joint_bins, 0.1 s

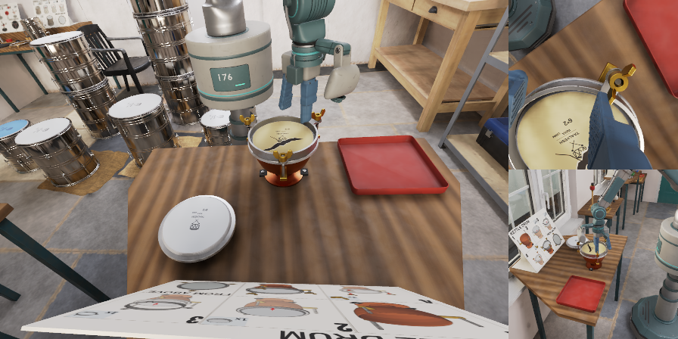R joints -23 44 104 1 32 77, 532 214 158, -1 1 -100, 82 57 0, 64. Torso joints 255. Base. Camera 1077 107 476, -75 -5 -66, 2 99 -10

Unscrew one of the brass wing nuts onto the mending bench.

125 129 124 128 130 131 183 128 128 128 128
